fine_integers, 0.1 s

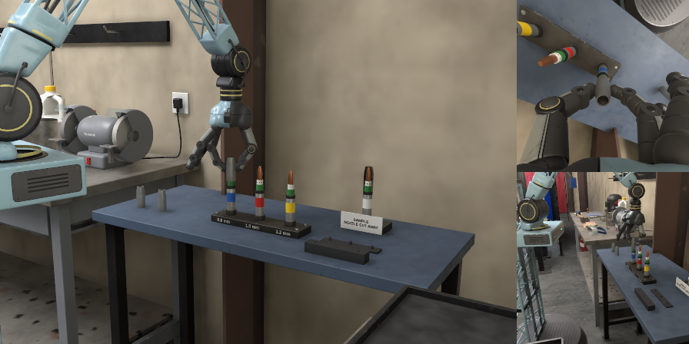R 632 -49 162, -2 -1 -100, -64 77 1, 17, tips 0 -21 175, 30 107 170, 0 19 177, -30 106 171. Camera -339 -1160 449, 68 70 -20, 72 -69 0
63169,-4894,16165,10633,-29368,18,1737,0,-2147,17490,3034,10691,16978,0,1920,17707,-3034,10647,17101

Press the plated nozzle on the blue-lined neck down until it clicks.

63129,-4924,14908,10640,-29355,12,267,0,287,16429,3034,9883,17434,0,-1893,15769,-3034,10447,17218
